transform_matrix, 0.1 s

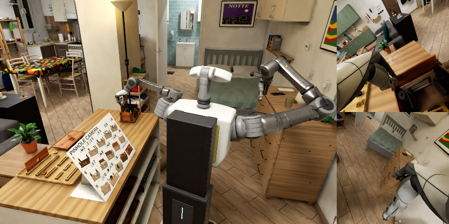R 546 -238 327, 0 0 -100, 100 0 0, 104, tips 9 -10 133, 25 112 135, 7 113 135, -11 113 131. L 359 762 144, 3 5 -100, 37 -93 -3, 0, tips 17 -42 133, 18 -58 135, 7 -48 68, -11 -46 60. Base. Camera -877 -262 808, 81 40 -42, 44 -90 0
right matrix: 0.000 1.000 -0.002 0.546 1.000 0.000 0.000 -0.238 0.000 -0.002 -1.000 0.327; gripper: 0.104; thumb: 0.009 -0.010 0.133; index: 0.025 0.112 0.135; middle: 0.007 0.113 0.135; ring: -0.011 0.113 0.131
left matrix: 0.929 0.369 0.033 0.359 0.368 -0.929 0.045 0.762 0.047 -0.030 -0.998 0.144; gripper: 0.000; thumb: 0.017 -0.042 0.133; index: 0.018 -0.058 0.135; middle: 0.007 -0.048 0.068; ring: -0.011 -0.046 0.060
base: 0.000 0.000 0.000

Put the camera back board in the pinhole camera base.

right matrix: 0.000 1.000 -0.003 0.546 1.000 0.000 -0.001 -0.238 -0.001 -0.003 -1.000 0.327
left matrix: 0.928 0.370 0.034 0.359 0.368 -0.929 0.046 0.763 0.048 -0.030 -0.998 0.123; gripper: 0.001; thumb: 0.021 -0.072 0.119; index: 0.024 -0.027 0.118; ring: -0.011 -0.045 0.061
